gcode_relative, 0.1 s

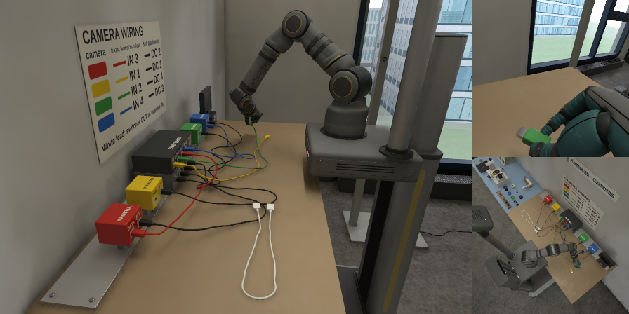R 399 -284 61, 32 -47 -82, -83 -56 0, 4, tips 14 27 104, 13 50 106, 6 38 53. Base. Camera 272 1054 495, 13 -90 -41, -99 -14 1

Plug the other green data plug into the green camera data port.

G91 G1 X4.8 Y12.1 Z2.5 A0.1 B0.1 C3.9 S0.0
M100 (thumb) -1.1 0.1 0.1
